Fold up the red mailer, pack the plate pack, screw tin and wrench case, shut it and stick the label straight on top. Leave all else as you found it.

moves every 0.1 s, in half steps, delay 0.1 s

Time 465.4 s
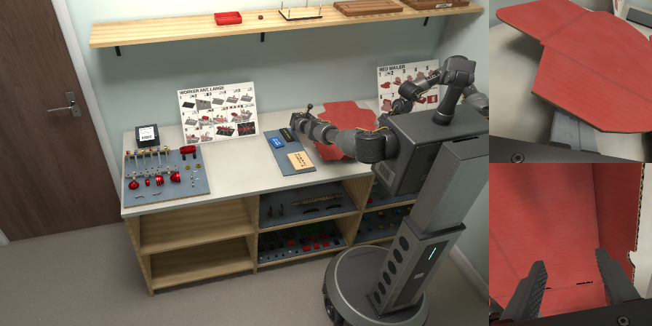C542 R673789621465594501525510404053e755702635 L616803682581534547550500413000e588752588

R509536534485500522500
R508540527487498521500
R506544524488498520497
R505546522489498517500
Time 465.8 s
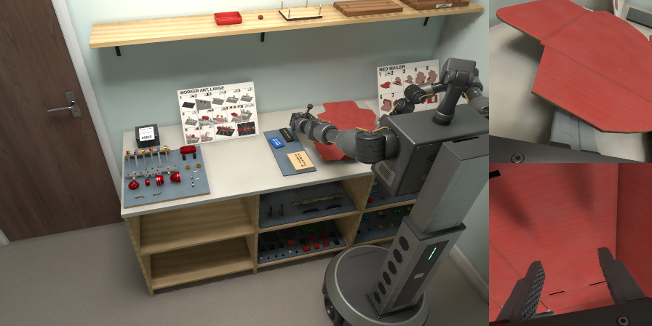C542 R675796627452587491525504403058e766711633 L616803682581534547550500413000e588752588

R506546515493498513500
R505542509497498506500e507530496
R501532502499500503500 Le503500501
R500524500
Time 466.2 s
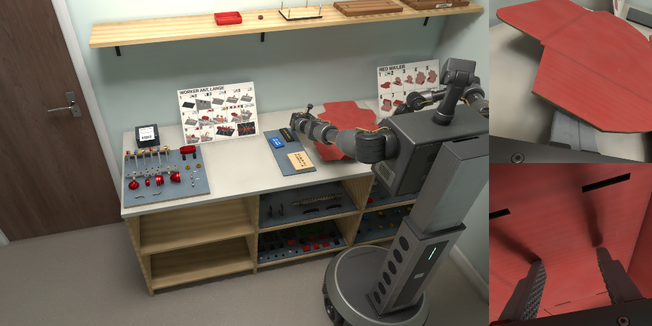C542 R676806631444582485526501404054e770721631 L616803682581534547550500413000e587752588

R499514498
hold
hold
hold
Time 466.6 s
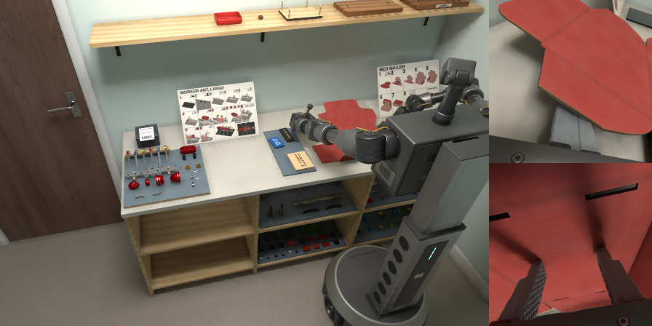C542 R676808631444582486526501403055e770722631 L616803682581534547550500413000e588752588

R501506497
R501512497
R501518497
R501518497
R501522497
